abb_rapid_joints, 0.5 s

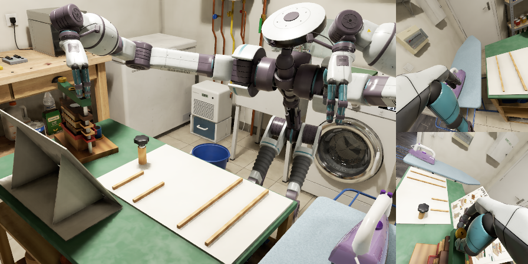R joints 136 65 -70 72 108 -90 -36, 778 -518 267, -1 0 -100, 66 75 -1, 25, tips 21 36 153, 34 83 154, 9 81 154. L joints 151 65 -70 136 91 -112 86, 515 252 285, 0 0 -100, -94 -34 0, 119, tips 21 14 152, 30 -130 154, 6 -130 154. Torso joints 282. Camera 1583 394 684, -78 -44 -44, -50 87 3
T_ROB_R: MoveAbsJ [135.8,64.7,-69.9,72.2,108.3,-89.9,-35.6], vmax, fine, tool0;
T_ROB_R: g_MoveTo 25.4;
T_ROB_R: Set_thumb [20.5,36.1,153.1];
T_ROB_R: Set_index [33.7,82.6,154.3];
T_ROB_R: Set_middle [9.2,81.2,154.3];
T_ROB_L: MoveAbsJ [151.1,65.0,-69.9,136.3,90.9,-111.7,86.1], vmax, fine, tool0;
T_ROB_L: g_MoveTo 119.0;
T_ROB_L: Set_thumb [21.4,13.6,151.9];
T_ROB_L: Set_index [29.9,-129.6,153.6];
T_ROB_L: Set_middle [5.8,-130.1,154.5];
Set_torso [281.9];

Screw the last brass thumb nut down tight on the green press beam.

T_ROB_R: MoveAbsJ [141.0,70.1,-76.9,91.3,79.8,-83.9,25.2], vmax, fine, tool0;
T_ROB_R: g_MoveTo 6.8;
T_ROB_R: Set_thumb [22.3,46.3,150.5];
T_ROB_R: Set_index [33.0,76.8,153.1];
T_ROB_R: Set_middle [8.7,76.1,152.2];
